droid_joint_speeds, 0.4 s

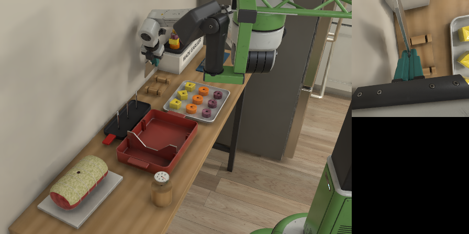R joints 82 83 -102 61 -117 71 92, 704 -546 1014, -5 -43 -90, -96 25 -7, 5. Torso joints 578. Base. Camera 453 1016 1903, 8 -79 -61, -99 -11 2

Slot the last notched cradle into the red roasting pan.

[0.16, 0.04, -0.06, 0.40, -0.03, -0.02, -0.01, 1.00, 0.000, 0.000, 0.000, 0.000]
